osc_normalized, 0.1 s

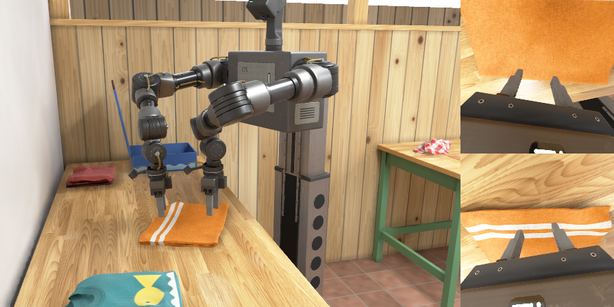R 498 -43 51, -8 6 -99, -50 -86 -1, 57. L 375 86 70, 1 0 -100, -76 -65 0, 57. Base. Camera 1099 1218 590, -56 -79 -24, -82 57 0

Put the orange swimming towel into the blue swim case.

[0.003, 0.006, -0.037, -0.001, 0.001, -0.047, -0.03, -0.019, -0.018, -0.057, 0.001, 0.000, 0.040, -0.02, 0.000, 0.000, 0.000]
